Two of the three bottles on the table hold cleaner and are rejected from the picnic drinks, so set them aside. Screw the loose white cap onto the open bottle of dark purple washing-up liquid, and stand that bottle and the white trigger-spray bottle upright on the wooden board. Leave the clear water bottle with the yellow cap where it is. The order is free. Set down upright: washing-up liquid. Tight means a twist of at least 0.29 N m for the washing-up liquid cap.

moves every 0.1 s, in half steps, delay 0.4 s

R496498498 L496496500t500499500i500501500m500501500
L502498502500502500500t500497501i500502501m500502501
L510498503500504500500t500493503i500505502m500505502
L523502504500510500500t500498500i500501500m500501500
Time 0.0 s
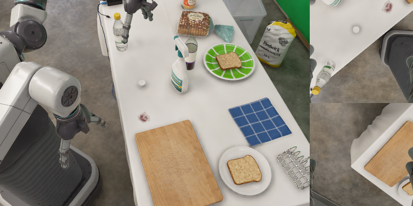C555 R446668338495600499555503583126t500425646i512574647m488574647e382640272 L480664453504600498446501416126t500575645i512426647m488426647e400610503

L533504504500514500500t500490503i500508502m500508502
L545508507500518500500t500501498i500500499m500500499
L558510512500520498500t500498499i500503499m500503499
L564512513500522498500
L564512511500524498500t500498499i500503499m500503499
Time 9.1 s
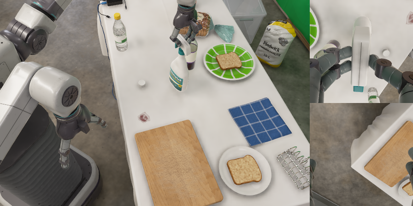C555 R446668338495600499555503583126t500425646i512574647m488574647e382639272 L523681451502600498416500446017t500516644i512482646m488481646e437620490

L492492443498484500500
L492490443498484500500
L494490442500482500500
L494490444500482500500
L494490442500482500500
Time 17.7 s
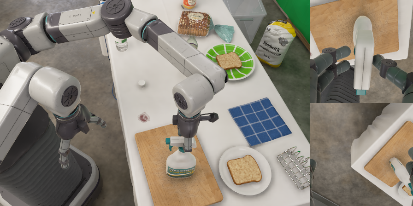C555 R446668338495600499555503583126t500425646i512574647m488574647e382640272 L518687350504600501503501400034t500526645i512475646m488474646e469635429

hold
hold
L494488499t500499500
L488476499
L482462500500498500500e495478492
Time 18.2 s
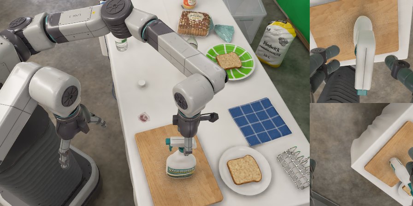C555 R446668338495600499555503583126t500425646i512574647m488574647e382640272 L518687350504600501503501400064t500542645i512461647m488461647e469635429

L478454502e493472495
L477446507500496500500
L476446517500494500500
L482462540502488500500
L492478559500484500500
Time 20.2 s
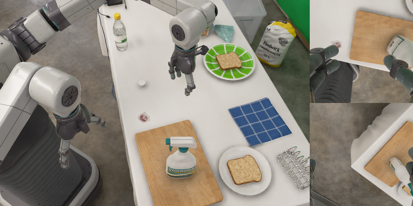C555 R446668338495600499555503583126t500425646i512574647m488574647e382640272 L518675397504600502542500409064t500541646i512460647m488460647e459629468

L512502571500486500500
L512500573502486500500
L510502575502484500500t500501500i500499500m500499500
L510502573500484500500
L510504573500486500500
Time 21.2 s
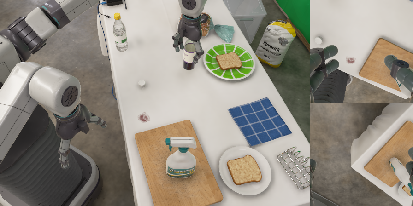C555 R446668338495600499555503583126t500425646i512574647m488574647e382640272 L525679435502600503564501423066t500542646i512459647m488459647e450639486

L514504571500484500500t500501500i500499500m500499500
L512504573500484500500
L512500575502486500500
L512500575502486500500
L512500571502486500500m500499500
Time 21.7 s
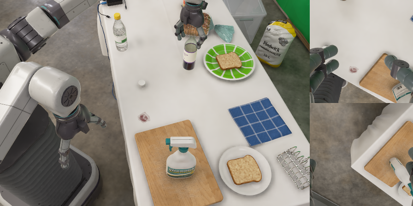C555 R446668338495600499555503583126t500425646i512574647m488574647e382640272 L529680453502600503574500433066t500542646i512459647m488459647e446643492

L512502573500484498500
L514508571500484498500t500502500i500498500m500498500
L513522563500486500500
L510536551502490500500m500498500
L504542540502492500500
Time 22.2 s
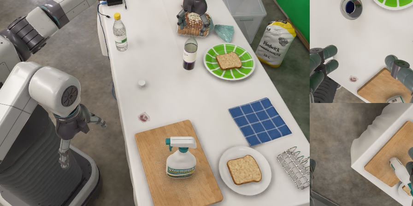C555 R446668338495600499555503583126t500425646i512574647m488574647e382640272 L533682472501600504582501443067t500543646i512458647m488458647e444645494

L501538530502494498500t500501500i500499500
L499528524500496498500
L498520518500496500500
hold
L498500500
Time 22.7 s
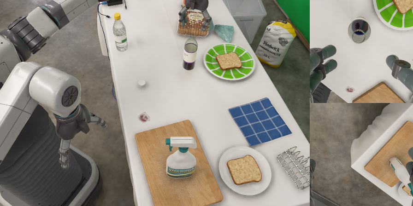C555 R446668338495600499555503583126t500425646i512574647m488574647e382640272 L536690486501600504587501452071t500544646i512457647m488457647e444647494

hold
hold
L496500500t500499500i500501500
L496504500t500497500i500503500m500503500
L494512501t500496500
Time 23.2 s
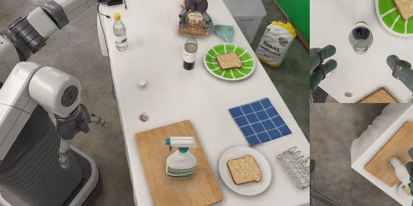C555 R446668338495600499555503583126t500425646i512574647m488574647e382640272 L537694489501600504589501453071t500545646i512456647m488456647e444648495

L494516499t500490499i500508499m500508499
L494524499t500496500i500504500m500504500
L496526498t500497500i500503500m500503500
L496528498t500489498i500509499m500509499
L498528498t500495500i500505500m500505500
L496524498t500496500i500505500m500505500
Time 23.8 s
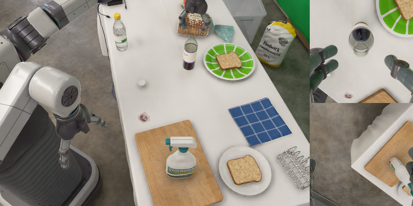C555 R446668338495600499555503583126t500425646i512574647m488574647e382640272 L537697489501600504589501453064t500541645i512460647m488460647e444649495

L496520500t500497500i500503500m500503500
L494514501t500489498i500509499m500509499
L496508498t500499500i500501500m500501500
L496502498t500492499i500507499m500507499
Lt500505502i500498501m500498501
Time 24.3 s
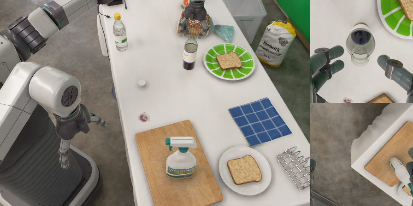C555 R446668338495600499555503583126t500425646i512574647m488574647e382640272 L537705489501600504588501453047t500532645i512468646m488467646e443650495

Li500498501
Lt500502501i500499501m500499501
Lt500494499i500504499m500504499
Lt500498500i500502500m500503500
Lt500495499i500504499m500505499
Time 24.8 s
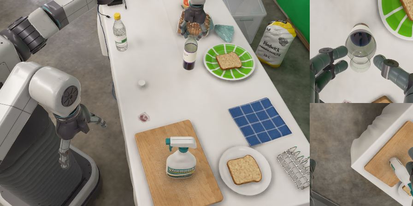C555 R446668338495600499555503583126t500425646i512574647m488574647e382640272 L537708489501600504589501453034t500525644i512474646m488474646e443651496

Lt500490497i500509498m500509498
Lt500496500i500504500m500504500
Li500503501m500503501
Lt500500501i500499501m500500501
Lt500490497i500507498m500508498
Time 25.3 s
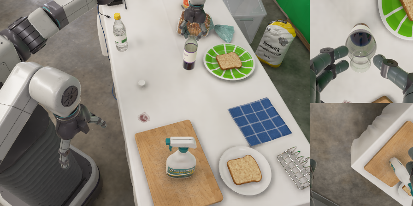C555 R446668338495600499556503583126t500425646i512574647m488574647e382640272 L537708489501600504588501453034t500525645i512474646m488475646e443651496

Lt500481493i500514495m500514495
Lt500482493i500514496m500514495
Lt500481492i500515495m500516494
Lt500481491i500516495m500517494
hold
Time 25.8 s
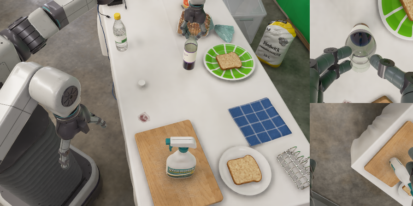C555 R446668338495600499556503583126t500425646i512574647m488574647e382640272 L537708489501600504588501453022t500519644i512480646m488480646e443651496

Li500516494
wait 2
L496494498
L496492498
L496488498
L494484499
L494480499
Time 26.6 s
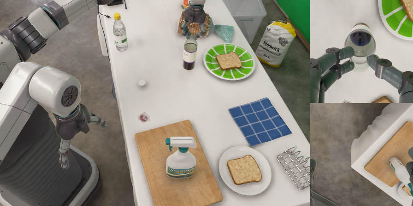C555 R446668338495600499555503583126t500425646i512574647m488574647e382640272 L537708489501600504588501453017t500516644i512482646m488483646e443651496

L496478498
L496474498
L494470499
L494466501
L494466501
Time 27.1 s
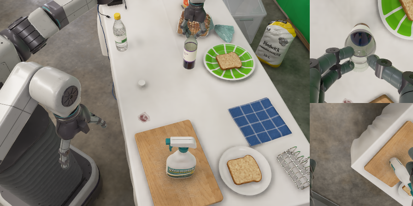C555 R446668338495600499555503583126t500425646i512574647m488574647e382640272 L537706489501600504589501453017t500516644i512482646m488483646e443651496

L496468498
L496470498
L498472498
L496476498
L496482498
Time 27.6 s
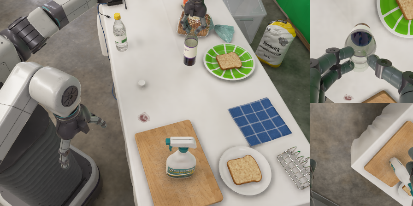C555 R446668338495600499556503583126t500425646i512574647m488574647e382640272 L537699489501600504588501453017t500516644i512482646m488483646e443650496

L496486498
hold
hold
hold
L491494493
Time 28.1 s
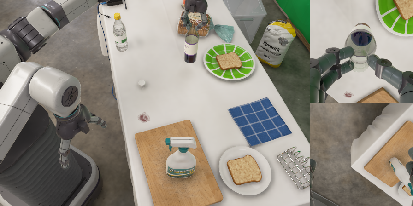C555 R446668338495600499555503583126t500425646i512574647m488574647e382640272 L537695489501600504589501453017t500516644i512482646m488483646e444648495

L488494483500498500500
L485494471500496500500
L482496462500494500500
L477496452500494500500
L474496446500492500500
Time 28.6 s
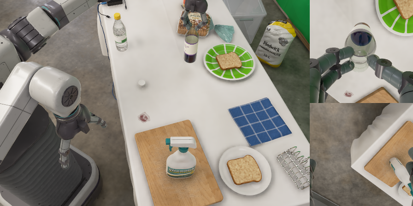C555 R446668338495600499555503583126t500425646i512574647m488574647e382640272 L536694488501600504589501454017t500516644i512482646m488483646e444648495

L473494441500492500500
L473492437498492500500
L471492437498492500500
L471494439500492500500
L473496441500492500500
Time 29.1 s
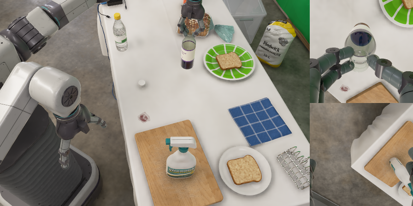C555 R446668338495600499555503583126t500425646i512574647m488574647e382640272 L532695477501600505591501459017t500516644i512482646m488483646e441650497

L475496440498492500500
L475494438498492500500e510496495
L475492438500492500500e511494493
L473492439500492500500e511492491
L475492440500492500500e511488491
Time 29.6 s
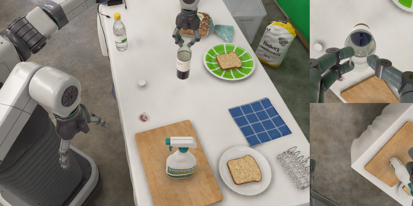C555 R446668338495600499555503583126t500425646i512574647m488574647e382640272 L526694461501600504594501465017t500516644i512482646m488483646e441651498

L473494441500492500500e513488491
L473496441500492500500
L473496439498492500500
L475496438498492500500
L475496438498492500500
